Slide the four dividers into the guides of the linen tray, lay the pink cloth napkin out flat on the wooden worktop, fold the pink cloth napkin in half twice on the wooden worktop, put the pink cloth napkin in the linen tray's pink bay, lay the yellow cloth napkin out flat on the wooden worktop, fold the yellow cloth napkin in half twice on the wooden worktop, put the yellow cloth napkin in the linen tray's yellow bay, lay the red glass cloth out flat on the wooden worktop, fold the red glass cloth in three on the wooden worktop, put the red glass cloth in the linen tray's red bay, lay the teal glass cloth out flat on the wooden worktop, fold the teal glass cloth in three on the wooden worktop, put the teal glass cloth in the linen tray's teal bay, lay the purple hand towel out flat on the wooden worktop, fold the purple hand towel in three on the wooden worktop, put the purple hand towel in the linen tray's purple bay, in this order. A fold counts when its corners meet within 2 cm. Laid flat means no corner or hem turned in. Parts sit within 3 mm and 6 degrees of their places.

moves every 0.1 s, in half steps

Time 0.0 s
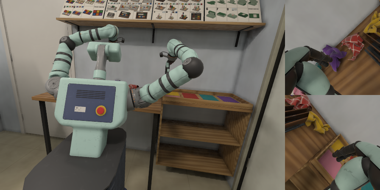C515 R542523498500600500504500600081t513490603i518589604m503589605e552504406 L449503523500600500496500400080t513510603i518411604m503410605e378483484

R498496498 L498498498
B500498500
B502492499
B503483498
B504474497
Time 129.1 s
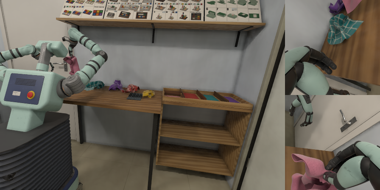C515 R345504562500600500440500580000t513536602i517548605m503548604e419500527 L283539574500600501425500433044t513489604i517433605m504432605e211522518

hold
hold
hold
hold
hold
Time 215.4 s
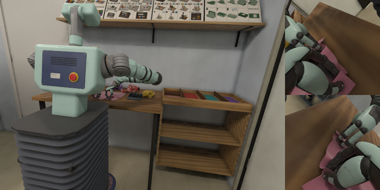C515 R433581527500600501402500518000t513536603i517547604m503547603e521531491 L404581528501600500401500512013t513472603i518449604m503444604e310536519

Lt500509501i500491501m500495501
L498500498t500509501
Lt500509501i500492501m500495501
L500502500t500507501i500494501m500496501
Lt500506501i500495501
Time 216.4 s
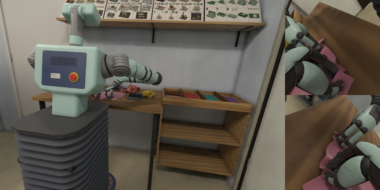C515 R433581527500600500402500518000t513536603i517547604m503547603e521531491 L404581528500600500401500512007t514467601i517449604m503444604e310536519

L500500498t501485494i500511496m500507498
Lt500495499i500504499m500504499
L500500498t499501501i500501500m500501500
Lt499503502i500500501m500499501
L500502498t499505502i500499501
Lt499505502i500498501m500499501
Lt500505502
Lt500504502i500497502
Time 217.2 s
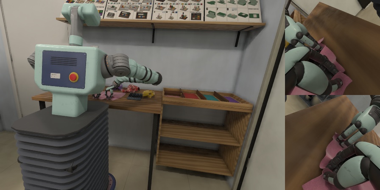C515 R433581527500600501402500518000t513536603i517547604m503547603e521531491 L404582528501600500401500512004t513467602i518451603m503449604e310536519

Lt500505502i500496502m500499502
L498500498t499507502i500495502m500497502
Li500496502m500499502
Lt500506501
Lt500505501i500497501
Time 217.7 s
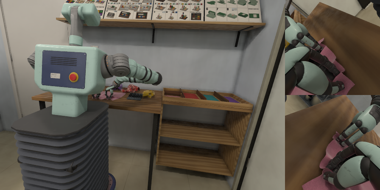C515 R433581527500600501402500518000t513536603i517547604m503547603e521531491 L404581528501600500401500512011t513472604i517450605m503448605e310536519

Lt500504501i501496501
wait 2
Lt500498500i500501500m500503500
Lt500496499i500502499m500502499
L500500498t501489497i499506498m500503499
Lt502484495i499510497m500505498
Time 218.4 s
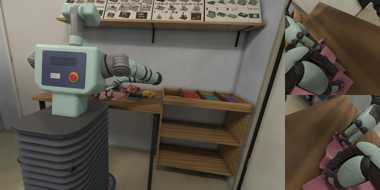C515 R433581527500600500402500518000t513536603i517547604m503547603e521531491 L404581528500600500401500512003t513467603i517453604m504451604e310536519

hold
hold
Lt501490496i500507497m500503499
hold
hold
L500500500t501490496
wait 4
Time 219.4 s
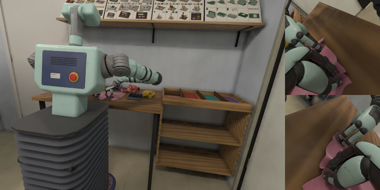C515 R433581527500600501402500518000t513536603i517547604m503547603e521531491 L404582528500600500401500512000t513465603i518454604m503454604e310536519

R499490490 L497492492
R498482480500498500500 L494484485500502500500
R497476472500496500500 L496476480500504500500t501490496
R496474468500494500500 L495470476500504500500
R496472466498496500500 L495470472498502500500
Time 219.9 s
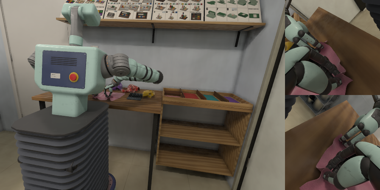C515 R432576521500600501401500515000t513536603i517547604m503547603e523528491 L403576524500600500401500514000t513465602i518454604m503455603e308533519

R496472464496498500500 L494472468496502500500
R496474464496498500500 L494472466496502500500
R495476462494498501500 L494472466494500501500
R495474462494500501500 L494474464494500501500
R495472462494500501500 L494474464494500501500i499507498
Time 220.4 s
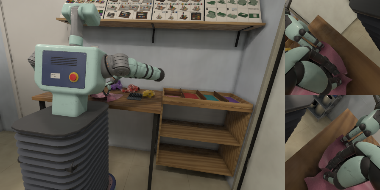C515 R431570511499600496401500515000t513536603i517547604m503547603e525524490 L401570515500600496401500514000t513464602i518454604m503455603e306529519

R496472464494500501500 L496474464494500501500
R496474468494500501500 L498476466494500501500
R497480472494500501500 L496480470494500501500t501490496i500508497m500502499
R497484476 L495482476
R498490486498500500500 L496488486498502500500
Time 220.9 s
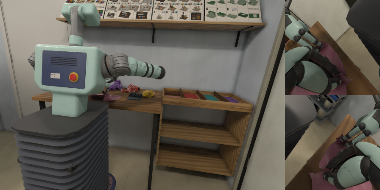C515 R430564503499600492401500514000t513536603i517547604m503547603e526520490 L400564507499600492401501514000t513464602i518455604m503455603e305525519

hold
hold
hold
hold
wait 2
R501490506494498501500 L503490506494498501500
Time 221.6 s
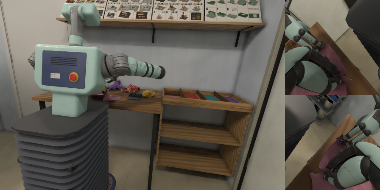C515 R430564503499600492401500515000t513536603i517547604m503547603e526520490 L400564507499600491401501515000t513464602i518455604m503455603e305525519

R502482514486498502500 L506482513486498502500
R503478522478498503500 L506478519478496503500
R503474528472496503500 L507474525472496505500
R506472530470496504500 L507472527470496504500
R506474532468496504500 L508472529470496504500
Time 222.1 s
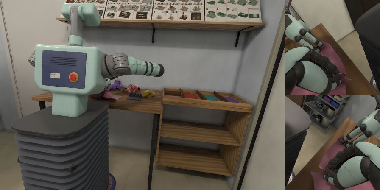C515 R431559509497595470401500511000t513536603i517546604m503547603e524517493 L402558513497595470401500512000t513464602i518455604m503455603e308521522

R506476536468498504500 L506476534470496504500
R505480538470498504500 L505478538470498504500
R503484542472500503500 L505482542472498503500
R501488544472500503500 L505484546472498501500
R501488544470500504500 L504488546472500501500
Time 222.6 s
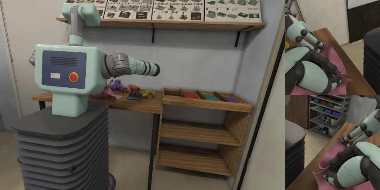C515 R433554520494583444400500510000t513536603i517546604m503547603e517517500 L403553524495583444400500509000t513464602i518455604m503455603e314521526

R503490544472500503500 L505490542472500503500
R502492536478500503500e467516524 L504492536476500503500
R501492528484500500500e468536516 L503492526484500502500
R502494514e479532507 L503494512
L502496502
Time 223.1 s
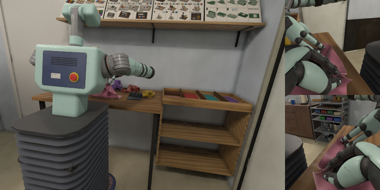C515 R433552529493571430400500510000t513536603i517546604m503547603e509523505 L404551532493571430400500510000t513464602i518455604m503455603e321521530

R500496496500500500500 L500496496500500500500
hold
hold
hold
L500498498
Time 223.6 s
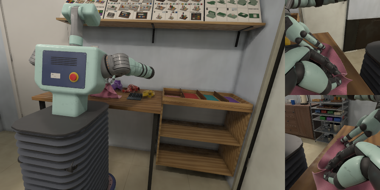C515 R433552529493570429400500510000t513536603i517546604m503547603e509523505 L404551532493571430400500510000t513464602i518455604m503455603e322521530

hold
hold
L500500498
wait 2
L500496496
hold
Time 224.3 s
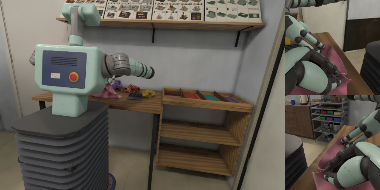C515 R433552529493571429400500510000t513536603i517546604m503547603e509523505 L404551532493571430400500510000t513464602i518455604m503455603e321521530

hold
hold
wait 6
R503504508 L501502508
R506508517e487514506 L500508518
R507512525e479520509 L501514526e523518505
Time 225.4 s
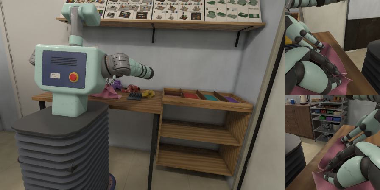C515 R434553532493570429400499510000t513536603i517546604m503547603e507524506 L404553535493571430400500510000t513464602i518455604m503455603e323522530

R506514532e475518511 L504516530e529526505
R506516532e471514512 L502516532e529522505
R506518532502502498500e471514512 L502518530e531522504
R505522528 L501522526e532526502
R505526524 L501528524e532524502
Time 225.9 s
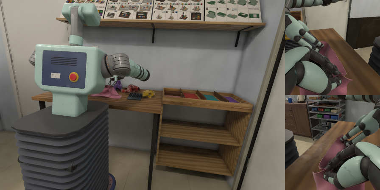C515 R436559541493570429401500511000t513536603i517546604m503547603e501528508 L405559544493571429400500510000t513464602i518455604m503455603e329529531

R503528524e465520512 L503528524e532522502
R501528522e461526511 L503528522e532524502
R500524520e465520508 L500522518e528518501
R500518514e469512508 L499518512
R498508504e481506506 L500508504
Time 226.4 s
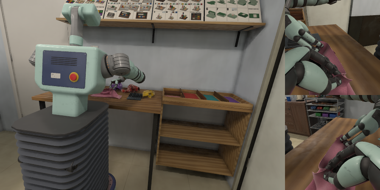C515 R436566547493570429401500511000t513536603i517546604m503547603e493533510 L405566549493570429400500510000t513464602i518455604m503455603e336534531

R500500498 L500500500
hold
hold
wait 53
R500496504 L500498504
R503496512502500500500e475500509 L501498512502502500500e525502503
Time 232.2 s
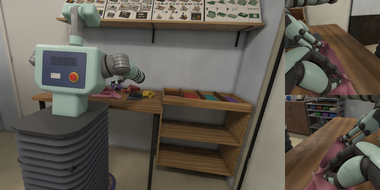C515 R436567548493571430401500511000t513536603i517546604m503547603e492533511 L405566550493571430400500510000t513464602i518455604m503455603e337533531

R504498520e463500512 L505498522e535506504
R503500526504498502500e454496516 L505500528504500500500e543504505
R504498530e446488519 L506500530e547500504
R503496528504500500500e442480519 L506500530504500502500e551496506
R503498522e446478517 L505500524504500502500e547494504
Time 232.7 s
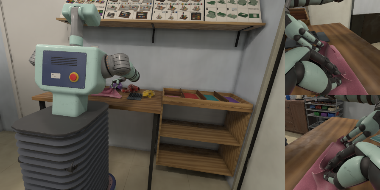C515 R437567556493572431401499510000t513536603i517546604m503547603e481531514 L407567559493573432401500510000t513464602i518455604m503455603e347534532

R501496512e453478514 L504498514e537492504
R500496502 L501496506
L500496500502500500500
L500496496
R501496494
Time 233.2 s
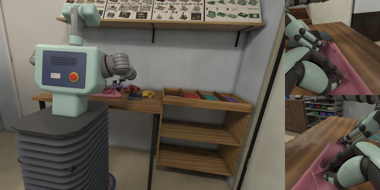C515 R437567558493573432401500510000t513536603i517546604m503547603e476529516 L407567561493573432401500510000t513464602i518455604m503455603e351533532

R501496494502500500500
hold
hold
hold
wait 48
R500480486 L501480488
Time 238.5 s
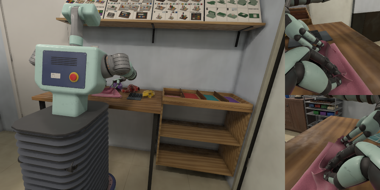C515 R438567558493573432400500510000t513536603i517546604m503547603e476529516 L407567561493573432401500510000t513464602i518455604m503455603e351533532

R499464478500502500500 L500462480500502500500
R499450472 L499448474500504500500
R500440468500504500500 L498442470500504500500
R500436464500504500500 L498438466500504500500
R497436462500504500500 L497436462
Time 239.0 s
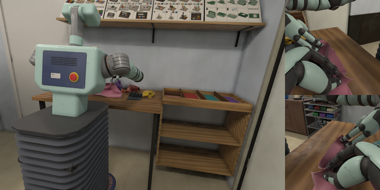C515 R437554551492574433401500512000t513536603i517546604m503547603e491531512 L407554555491574433401500513000t513464602i518455604m503455603e342531533

R495438458 L495438458498502500500
R494442452498502502500 L495440454
R494446448 L496444452
R496446446 L496448448
R494448446498500500500 L494450446
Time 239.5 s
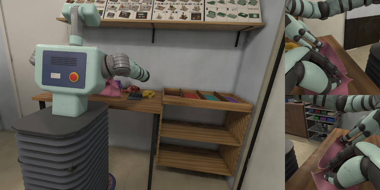C515 R436539539490574434401500514000t513536603i517546604m503547603e502529507 L406539543490574433401499514000t513464602i518455604m503455603e333527532

R491450445 L493452444e477498495
R489454443 L491454443e483504494
R491458439 L491458443e483504494
R492462436 L491462441e481502494
R492466436 L490466437e481500492
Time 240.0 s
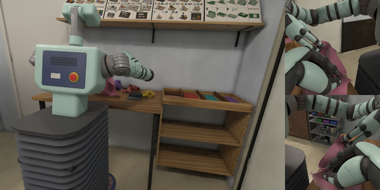C515 R433528523491574434401500514000t513536603i517546604m503547603e509527504 L403527527490574433401499514000t513464602i518455604m503455603e326527530

R492466436 L490468437
R493468438 L491468439
R494474446 L492474449
R495478458 L495478458
R497486478 L497486476
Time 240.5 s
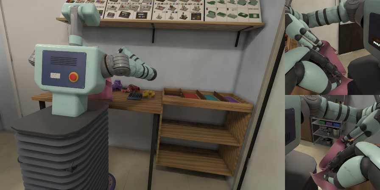C515 R432521508491574434401500514000t513536603i517546604m503547603e513525501 L401520512490574433401500514000t513464602i518455604m503455603e321525529

R499494492
hold
hold
hold
hold
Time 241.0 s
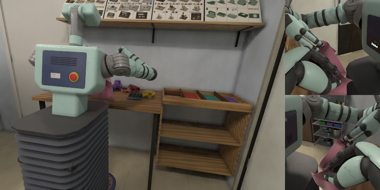C515 R432520507491574433401500514000t513536603i517546604m503547603e513525501 L401520512490573433401500514000t513464602i518455604m503455603e321525529

hold
hold
hold
hold
hold
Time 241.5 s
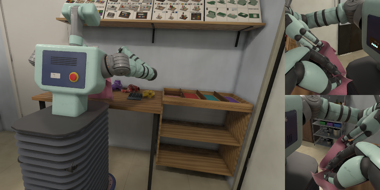C515 R432520507491574433401500514000t513536603i517546604m503547603e513525501 L401520511490573433401500514000t513464602i518455604m503455603e321525529

hold
hold
R499508508 L503508508
R500520520 L504520520
R504528532498502500500e488522503 L506526530500500498500
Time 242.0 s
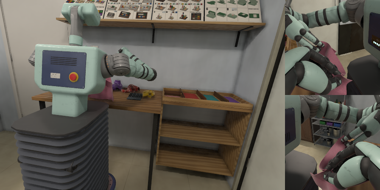C515 R431522508491574433401500514000t513536603i517546604m503547603e512526501 L401522513490573433401500514000t513464602i518455604m503455603e322526529

R505532538 L508530535
R505534542500500500500 L509534541
R507534543 L507538543
R507538543 L505540544
R507538541 L505540544
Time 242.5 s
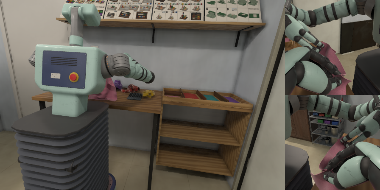C515 R433533521490573432401500514000t513536603i517546604m503547603e509531502 L404533526491573432401501514000t513464602i518455604m503455603e326530529

R507540539 L505540544
R505540540504500500500 L507540541504500500500
R505540540 L507540539e526518501
R505540540 L505540538e528518501
R507540539 L505540538
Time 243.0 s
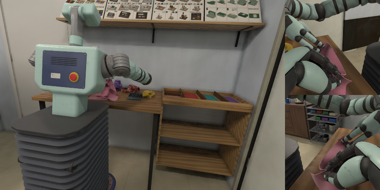C515 R435545533490573433401500514000t513536603i517546604m503547603e504534504 L405545538491574433401501514000t513464602i518455604m503455603e332535529

R507540539504500500500 L507542539504500500500
R507540539506500497500 L507544539506500499500
R507542537506500497500 L507542537
R504542536506500499500 L506538536506500499500
R504538534 L506536536
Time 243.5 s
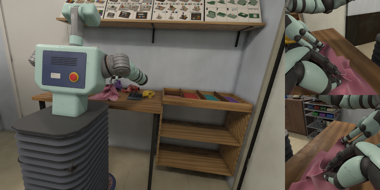C515 R437557545491575435401500514000t513536603i517546604m503547603e496536507 L407557549491575435401501515000t513464602i518455604m503455603e340537530

R503532528504502500500 L504530530
R503524522 L502524520504500502500
R503510512 L501512510
hold
R500498496
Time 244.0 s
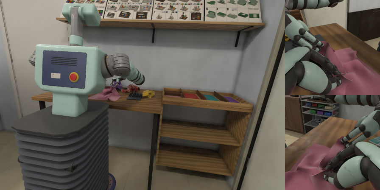C515 R438563550490576436401500515000t513536603i517546604m503547603e492536509 L408563555491577436401500515000t513464602i518455604m503455603e345537531

hold
hold
R500496498
hold
R500494498
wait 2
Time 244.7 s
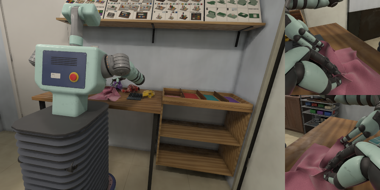C515 R438563550490576436401500515000t513536603i517546604m503547603e492536509 L408563555491577437401500515000t513464602i518455604m503455603e345537531

hold
R500496504502500500500 L500494504502500500500
R501496512504500500500 L501492512504498500500
R504494518506500499500 L503490522506498499500
R505492524508500497500 L503490528508500499500
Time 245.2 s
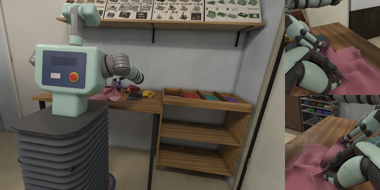C515 R438563553491578438401500515000t513537603i517546604m503547603e490535510 L408562558491578438401500514000t513464602i518455604m503455603e347535532

R505492528510500497500 L503492528510500499500
R506492530510500499500 L505492526510500499500
R506492530510500499500 L505490526508500499500
R503492528510498499500 L503492526508500499500
R503494522508500499500 L502494520508500499500
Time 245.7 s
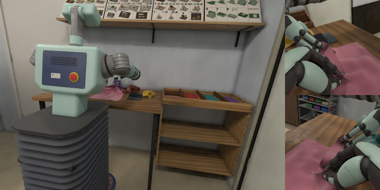C515 R440562563492583444401500514000t513537603i517546604m503547603e483528515 L410561567492583444401500514000t513464602i518455604m503455603e354529534

R502494516506500497500 L500494514
hold
L500494498502500500500
L500496496
hold
hold
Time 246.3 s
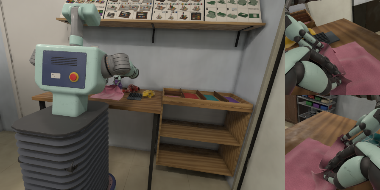C515 R440561565493584446401501514000t513537603i517546604m503547603e480526516 L410561569493584446401500514000t513464602i518455604m503455603e356527534

hold
hold
R501496492 L499494494
hold
hold
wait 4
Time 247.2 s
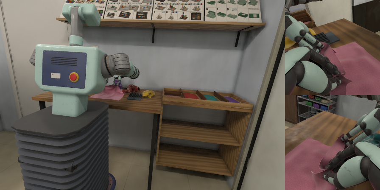C515 R440561565493584446401501514000t513537603i517546604m503547603e481526516 L410561569493584446401500514000t513464602i518455604m503455603e356527534

hold
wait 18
R498494484504500500500 L498496486504500500500
R497490472508502499500 L497492474510500499500
R497488462512502501500 L494490464514500498500
R497488456514502500500e547540470 L493490461516502498500
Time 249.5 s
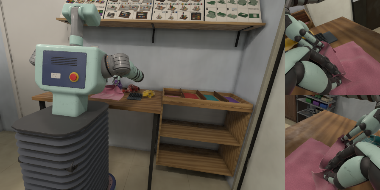C515 R440560559493588453401500515000t513537603i517546604m503546603e490531512 L409560564493588454401500515000t513464602i518455604m503455603e348532533

R495490454516502498500 L495492456516502498500
R493492455518502498500 L495494454518502496500
R494496452520502500500 L494498452520502496500
R494502450522500497500 L492502453522500497500
R492504453522500497500 L490506453522500497500e467538474
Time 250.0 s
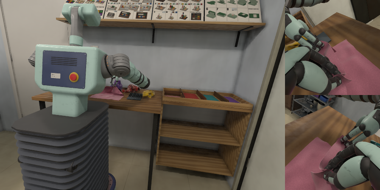C515 R438560547495596472401500516000t513537602i518547604m503547603e502541502 L408560552495596472401499515000t513464602i518455604m503455603e334540528

R493508455522500497500 L490510453522500495500
R493512455522500497500 L493514455522500495500
R493514457522500497500 L493516457522500495500
R493518461522498495500 L493518459522502495500
R496522464520498496500 L493520463520502498500
